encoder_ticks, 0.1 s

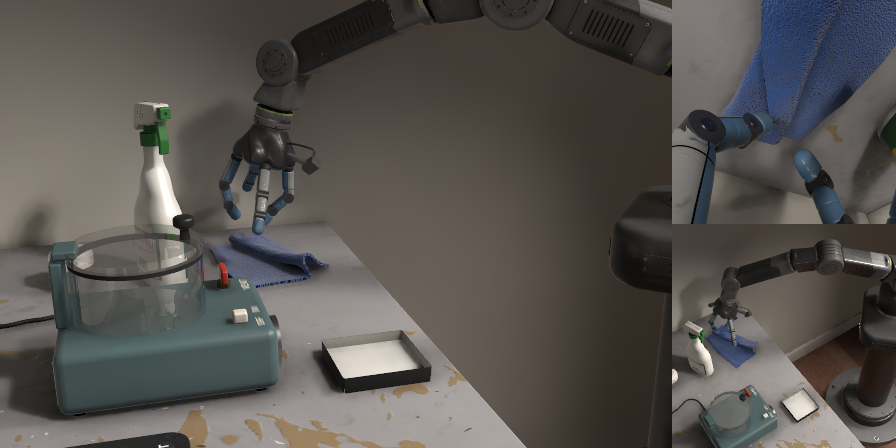R joints -22 61 -14 54 21 53 -35, 703 203 791, 23 14 -96, 73 63 26, 30, tips 0 -23 147, 114 0 129, 0 22 147, -114 0 129. Camera -48 1204 1145, 49 -83 -29, -86 -50 -1
1798,2737,1883,2659,2283,2652,1652,30,0,-23,147,114,0,129,0,22,147,-114,0,129

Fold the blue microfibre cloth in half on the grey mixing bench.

1764,2640,1877,2786,2264,2659,1554,29,0,-23,146,115,0,129,0,23,146,-115,0,129
